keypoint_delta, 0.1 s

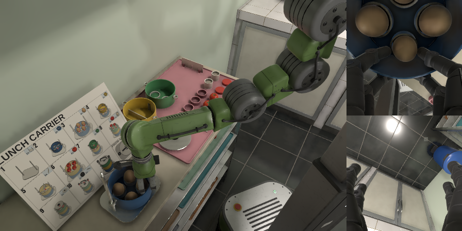R 755 658 1099, 0 100 0, -100 0 6, 126, tips 18 -74 147, 18 74 147, -18 74 147, -18 -74 147. L -87 801 461, 3 100 1, -16 -1 99, 38, tips 18 26 147, 18 -28 146, -18 -15 144, -18 15 144. Base. Camera 859, 0 72 69, 100 0 0

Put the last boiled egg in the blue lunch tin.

R500500499500500501500499501i500500500m500500500r500500500 L501494498499499506501500497t500500500i500496500m500500500r500500500
